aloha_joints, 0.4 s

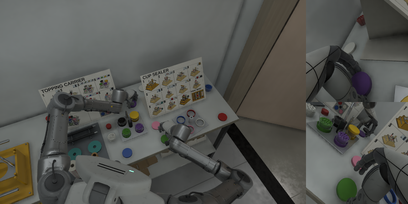R joints 32 46 -50 127 36 -69 33, 548 -117 52, 1 1 -100, 76 65 1, 66, tips 12 10 134, 26 92 135, 7 91 136, -11 44 71. L joints 81 41 -111 81 43 -30 82, 780 138 16, 1 -1 -100, -97 25 -1, 55, tips 12 -10 134, 26 -81 136, 7 -82 135, -11 -43 69. Torso joints 653. Base. Camera -43 -146 1203, 58 10 -81, 16 -99 -1
[1.412, 0.714, -1.938, 1.421, 0.749, -0.517, 1.436, 0.53, 0.012, -0.010, 0.134, 0.026, -0.081, 0.136, 0.007, -0.082, 0.135, -0.011, -0.043, 0.069, 0.566, 0.805, -0.870, 2.217, 0.625, -1.212, 0.569, 0.63, 0.012, 0.010, 0.134, 0.026, 0.092, 0.135, 0.007, 0.091, 0.136, -0.011, 0.044, 0.071, 0.653, 0.000, 0.000, 0.000]

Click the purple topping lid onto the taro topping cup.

[1.424, 0.727, -1.934, 1.442, 0.752, -0.526, 1.436, 0.38, 0.013, -0.016, 0.134, 0.025, -0.080, 0.135, 0.007, -0.081, 0.135, -0.011, -0.043, 0.068, 0.566, 0.806, -0.870, 2.219, 0.625, -1.213, 0.569, 0.64, 0.011, 0.010, 0.134, 0.026, 0.092, 0.135, 0.007, 0.092, 0.136, -0.011, 0.043, 0.070, 0.653, 0.000, 0.000, 0.000]
